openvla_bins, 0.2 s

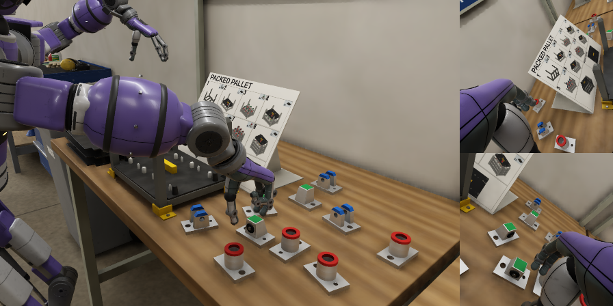R 35 118 702, -1 94 35, 79 -21 57, 49, tips 15 15 124, 24 79 125, 6 79 125, -10 40 66. L -293 -340 1276, 1 93 36, -99 -5 13, 96, tips 15 12 123, 21 -106 124, 4 -106 125, -13 -107 122. Base. Camera 451, 0 -93 -36

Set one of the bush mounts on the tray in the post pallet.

136 123 150 130 120 125 130 128 128 128 128 128 128 128 128 128 128 128 128 128 128 128 128 128 128 255 128 128 128 128 128 128 128 128 128 128 128 128 128 128 128
